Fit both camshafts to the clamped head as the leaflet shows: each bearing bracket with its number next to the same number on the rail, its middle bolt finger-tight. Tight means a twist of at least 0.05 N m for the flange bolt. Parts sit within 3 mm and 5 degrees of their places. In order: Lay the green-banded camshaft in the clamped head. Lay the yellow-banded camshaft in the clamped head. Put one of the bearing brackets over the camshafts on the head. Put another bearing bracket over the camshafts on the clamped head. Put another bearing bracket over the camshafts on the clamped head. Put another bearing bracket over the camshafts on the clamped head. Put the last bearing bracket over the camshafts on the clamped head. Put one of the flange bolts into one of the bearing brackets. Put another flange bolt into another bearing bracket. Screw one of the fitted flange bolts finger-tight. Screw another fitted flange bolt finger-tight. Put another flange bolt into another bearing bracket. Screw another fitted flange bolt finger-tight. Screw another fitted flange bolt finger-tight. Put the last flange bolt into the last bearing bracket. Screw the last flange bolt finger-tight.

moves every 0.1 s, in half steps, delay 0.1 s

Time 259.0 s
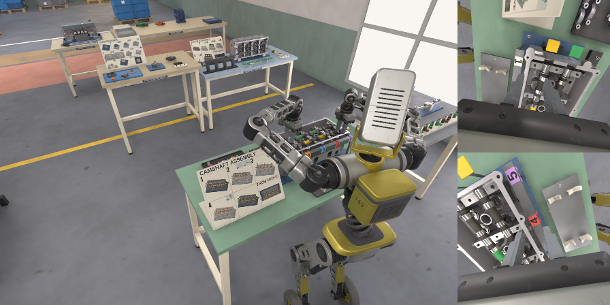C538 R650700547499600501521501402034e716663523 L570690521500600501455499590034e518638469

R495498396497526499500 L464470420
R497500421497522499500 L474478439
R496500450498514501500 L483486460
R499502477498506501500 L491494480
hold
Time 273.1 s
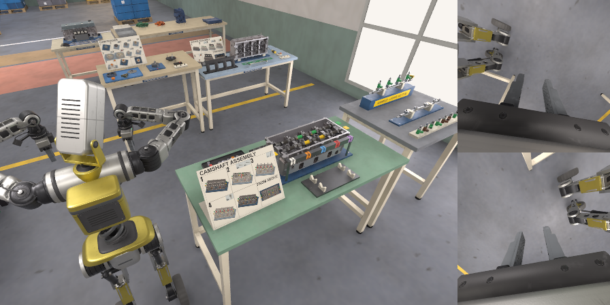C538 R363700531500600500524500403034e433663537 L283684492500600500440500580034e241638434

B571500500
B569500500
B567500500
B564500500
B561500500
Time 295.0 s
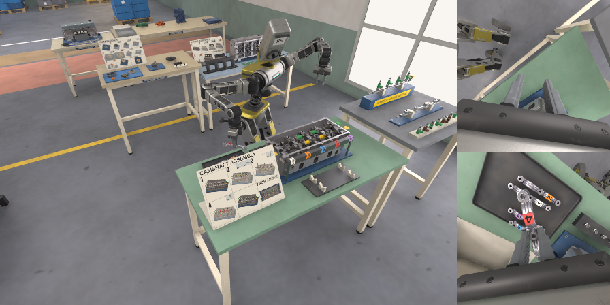C538 R508712549500600500521500598016e466661606 L653685677500600500591500458034e663639748

R610458523502440499500
R613472526502440499500
R619484525502440499500
R621492524500440500500
R621498524499442498500
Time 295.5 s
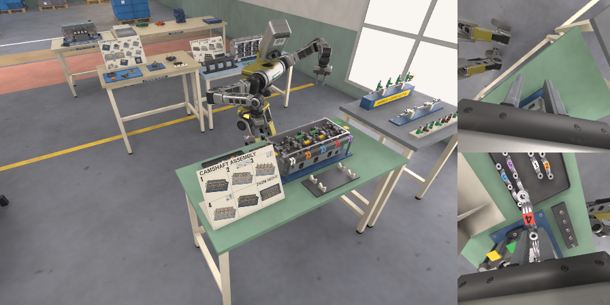C538 R539704555500600500464499593016e479662588 L653685677500600500591500458034e663638748

R620500527499442498500
R618500528502442499500
R618500526502442499500
R621500524500442500500e610514447
R624500525499442498500e616508457
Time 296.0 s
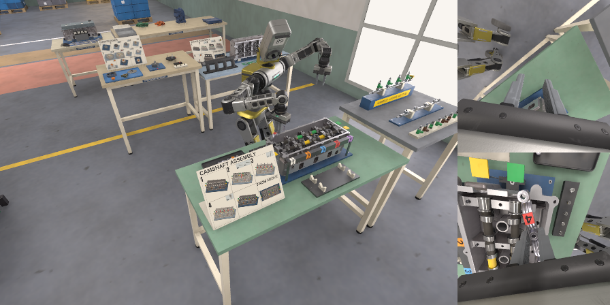C538 R571704562499600501420499561016e506667570 L653685677500600500591500458034e663638748

R622498526499442498500
R618496528499442498500
R618498528499442498500
R620500531500442500500e617488500
R622502531500442500500e618478511
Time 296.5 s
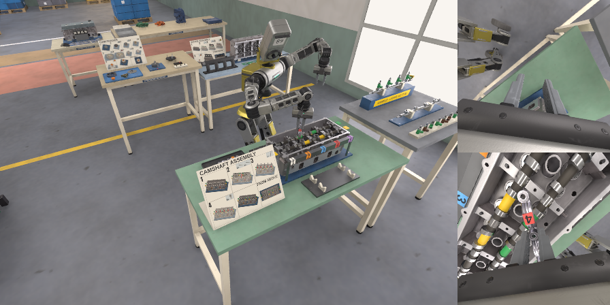C538 R604703570499600501400499510016e539667566 L653685677500600500591500458034e663638748

R622500531499442498500e614482523 Le498496501
R612500528499446498500
R596500522499452498500
R570510516499464498500
R543524508499478498500
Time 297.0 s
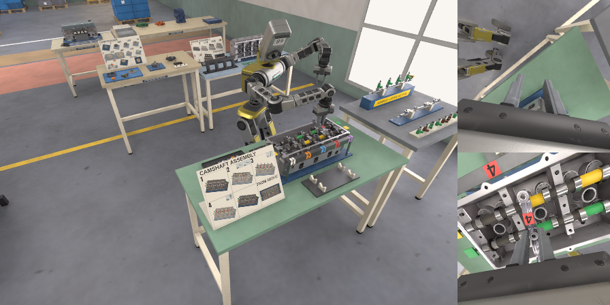C538 R634704578499600500408499461016e565664573 L654685677500600500591500458034e662638748

R520534500499490498500
R506534498
R502522499
hold
hold
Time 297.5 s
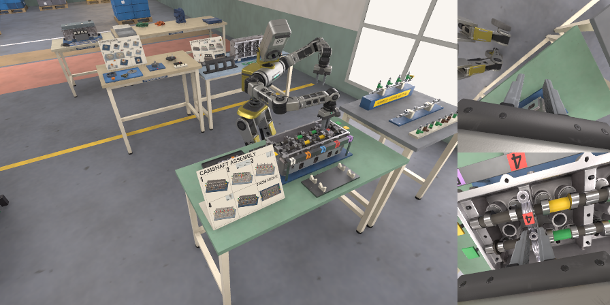C538 R638711578500600500411499454016e567667574 L653685677500600500591500458034e662638748

hold
R500500500
R500502500500502500500
R501506497
R501510497
R500512500
R500510500
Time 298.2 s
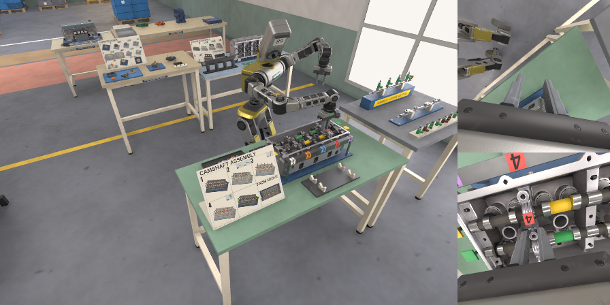C538 R638713578500600500411499455016e567668574 L653685677500600500591500458034e662638748

R499508498
R499508498
hold
hold
R500500500
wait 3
R500500500500500500514
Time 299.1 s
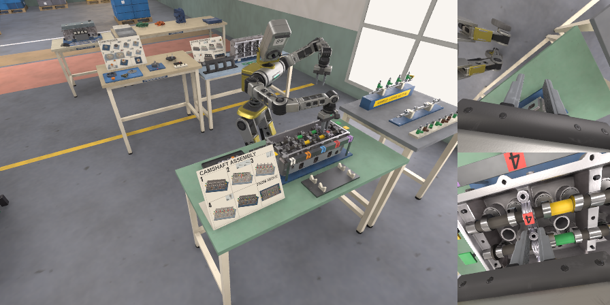C538 R638714578500600500411500455016e567669574 L653685677500600500591500458034e662638748

R500500500500500500509
hold
hold
R500498500
R496474500502500499500
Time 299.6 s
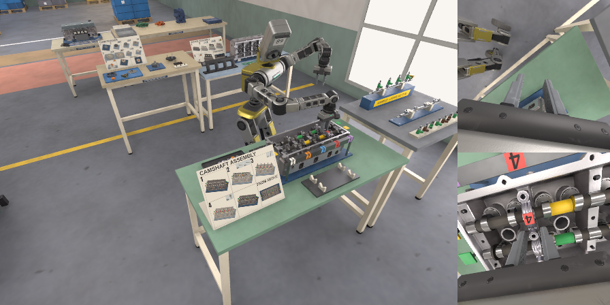C538 R638714578500600499411499455025e567669574 L653685677500600500591500458034e662638748

R489442500
R453444487500518500500
R408470474500538500500
R384492463500548500500
R380502462502550499500
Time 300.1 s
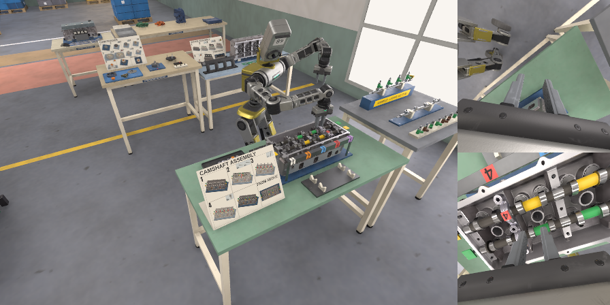C538 R621704573501600500403501476025e551666568 L653685677500600500591500458034e662638748

R378506463503550501500
R373504463501550502500
R371502462501550502500
R372502461501550502500
R376506459501550502500
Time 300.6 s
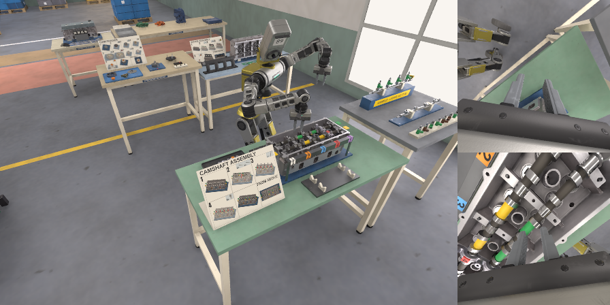C538 R587704563501600500403501523025e517667567 L653685677500600500591500458034e662638748

R379512460501550502500
R380510462500548500500
R381506466500548500500
R381502466500550500500
R380500464501550502500
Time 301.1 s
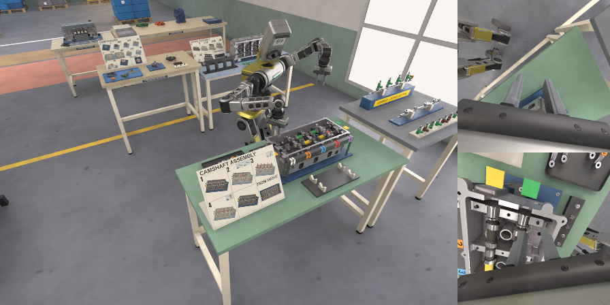C538 R554707553501600500423501564025e488665580 L653685677500600500591500458034e662638748

R378506465501550502500e429494558
R378516469500548500500e437498562
R385534471500540500500
R393554469501528502500
R407576470501516502500
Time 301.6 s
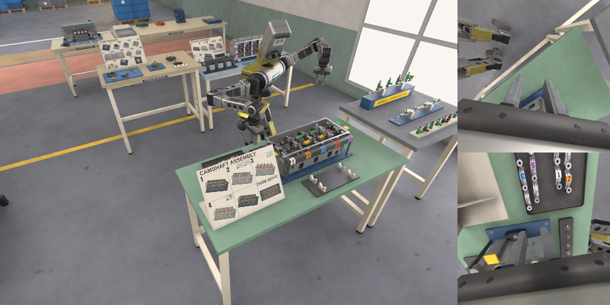C538 R523714544501600500454500589025e472663595 L653685677500600500591500458034e662638748

R421592473
R434600478498500501500e490506513
R446600480e498510501
R467582488e504506494
R486558497e505504491
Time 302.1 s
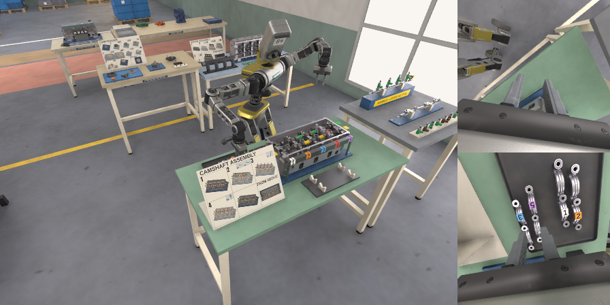C538 R506737538500600500456500590025e470663598 L653684677500600500591500458034e662638748

R498532501
hold
hold
hold
R498522505500502500500
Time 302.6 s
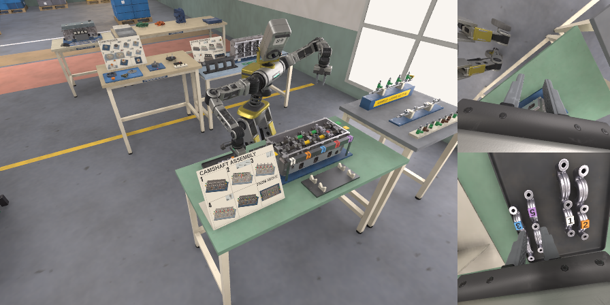C538 R506743538500600500456500590025e471664597 L653685677500600500591500458034e663638748

R496544506500504500500
R497550503500504500500
R499540503
R501522502
hold
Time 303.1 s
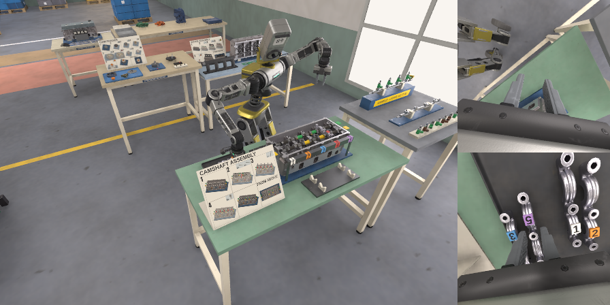C538 R505753539500600500458500591025e473664594 L653685677500600500591500458034e662638748

hold
hold
R500500500500500500476
hold
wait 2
R500486500
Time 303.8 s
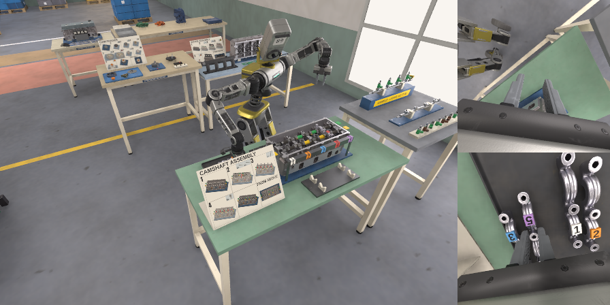C538 R505753539500600500458500591016e473664594 L653685677500600500591500458034e662638748

R501460502
R504434509500496500500e479496528
R509418522500488500500e476496536
R519406535500480500500e477488538
R529396547500472500500e479488537
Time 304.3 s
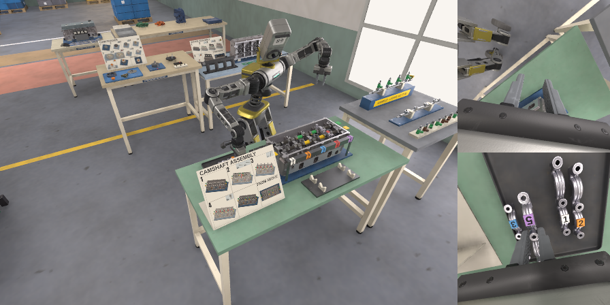C538 R507738543500600499453501588016e468662602 L653685677500600500591500458034e662638748

R534392553502470499500e483490531
R536396559502470499500e489492524
R548406558502468499500e497496508
R573418554503464501500e507502482
R598440545502464499500e528502449
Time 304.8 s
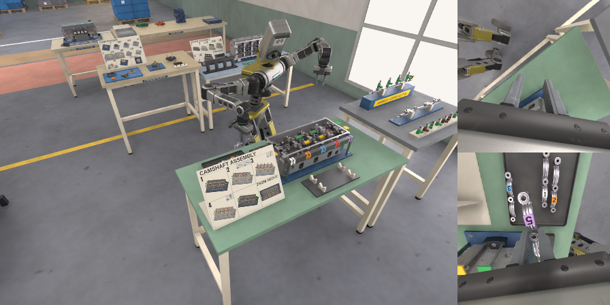C538 R518710557500600499430501571016e466661606 L653684677500600500591500458034e662638748

R614468534502466499500e548508423
R623486528500468500500e563510412
R624496530500468500500e575512411
R622500537502470499500
R622498537502470499500
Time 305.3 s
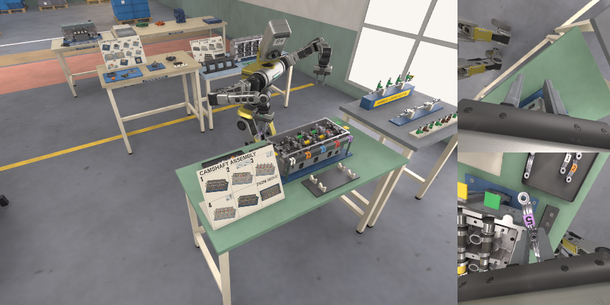C538 R549704567500600500411500546016e484664583 L653685677500600500591500458034e662638748

R620496531499470498500
R619496523499470498500e617514437
R621496518500470500500e623512447
R622498522500470500500e629510460
R623500524499470498500
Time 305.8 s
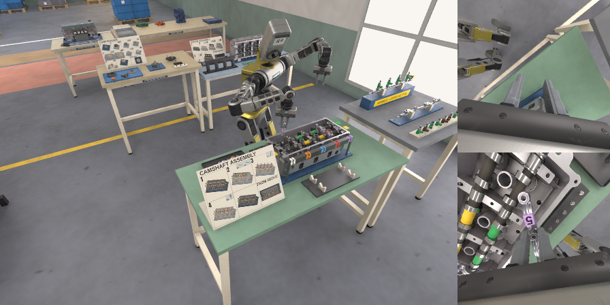C538 R582703574499600500402499520016e517668567 L653685677500600500591500458034e662638748

R623498524499470498500
R623498524499470498500e621486498
R625500523499470498500e619480510
R625498523499470498500e619486519
R625498523501470497500
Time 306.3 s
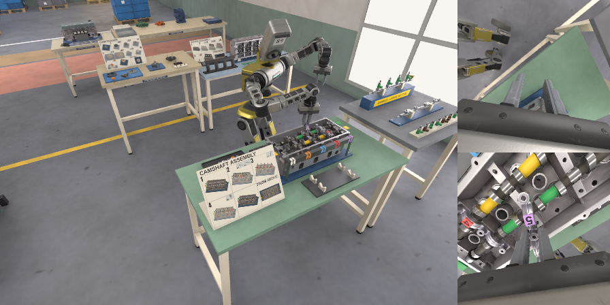C538 R612703580499600500400499494016e544666567 L653684677500600500591500458034e662637748

R624498521499470498500
R624500521499470498500
R619504523499470498500
R610504523499472498500
R588510519499478498500
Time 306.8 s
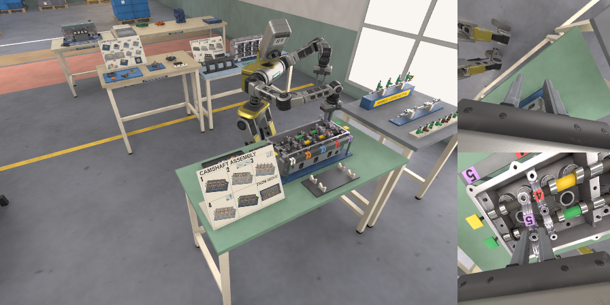C538 R648704587499600501407499464016e581663584 L654685677500600500591500458034e662638748

R561520511499484498500
R536532504499490498500
R517538499
R506530498
R501512497
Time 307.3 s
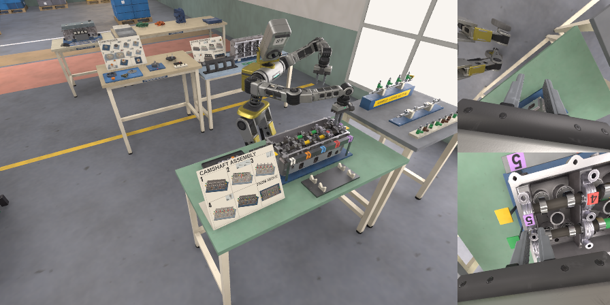C538 R661711590499600500411500455016e589665593 L653685677500600500591500458034e662638748

hold
R500500500
hold
hold
R501502497
R503504497
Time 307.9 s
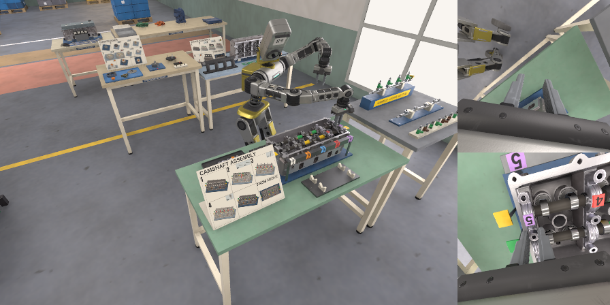C538 R661712589500600500411500455016e589665593 L653685677500600500591500458034e662638748

R501506497
R499508498
R500510500
R500510500
R503506501
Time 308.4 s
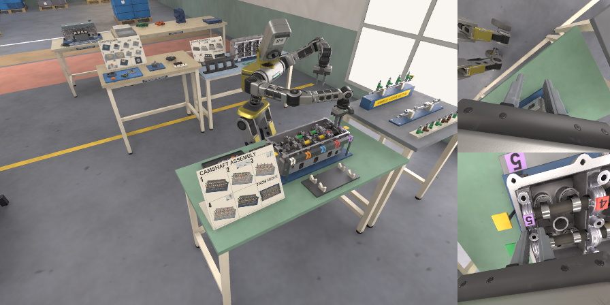C538 R661714589500600500411500455016e589666593 L653685677500600500591500458034e662638748

R503506501
hold
hold
R502500499
hold
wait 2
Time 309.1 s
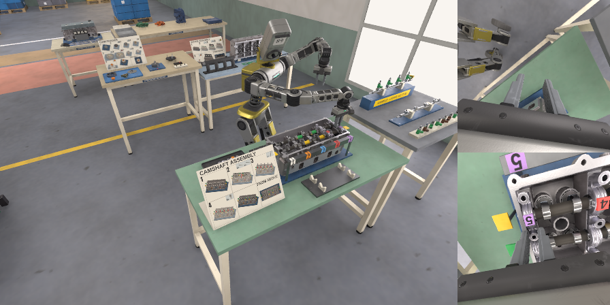C538 R661714589500600500411500455016e590666593 L653685677500600500591500458034e663638748

R500502500500500500514
R500502500500500500509
R500500500
R497478499
R495450498
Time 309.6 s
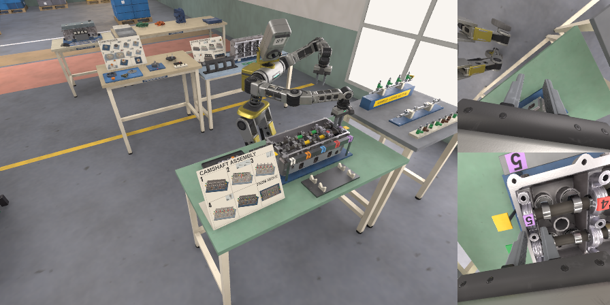C538 R661712589500600500411500455025e590665593 L654685677500600500591500458034e662638748

R469448487500510500500
R430468473500526500500
R401488462500536500500
R387500459500538500500
R382506457500540500500
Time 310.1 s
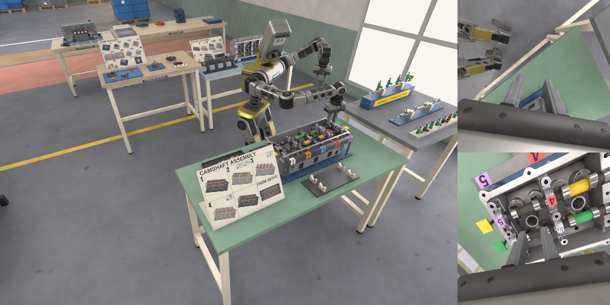C538 R645704583500600500404500473025e577663581 L653685677500600500591500458034e662638748

R380508453503540501500
R382506453503540501500
R385502454501540502500
R384502458501540502500
R382502459501540502500
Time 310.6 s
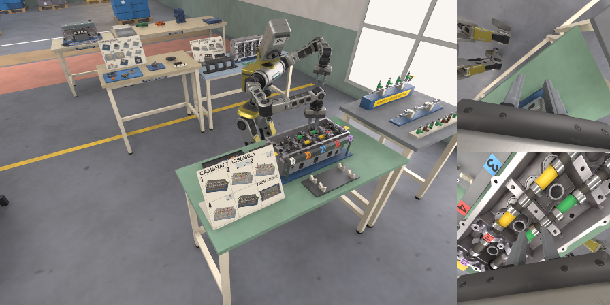C538 R611705570501600500401501513025e540667566 L653685677500600500591500458034e662638748

R382504459501540502500
R386506462501540502500
R388506461501538502500
R385506460501538502500
R383504456500540500500
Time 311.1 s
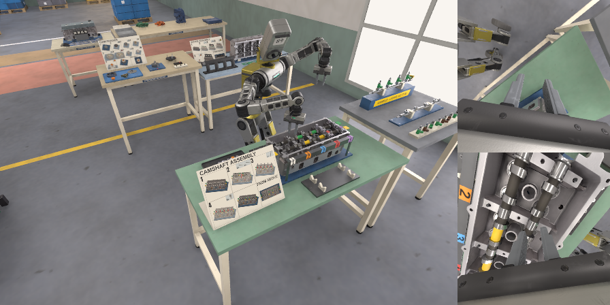C538 R582707560500600500411501545025e515667567 L653685677500600500591500458034e662638748

R387502455500540500500
R387502455501538502500
R384506452501538502500
R385510454500538500500
R389514458500540500500
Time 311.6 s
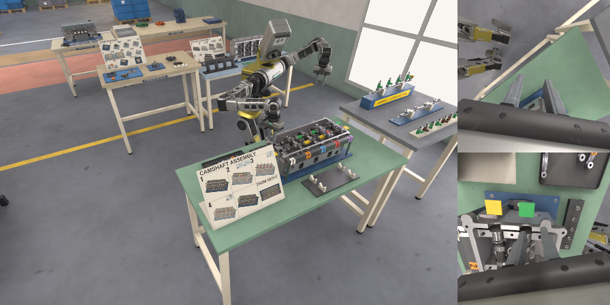C538 R548708546501600500436501577025e485663582 L653685677500600500591500458034e662638748

R397530461500536500500e449494544
R404552465500524500500
R413574470500512500500
R422592475
R435598480
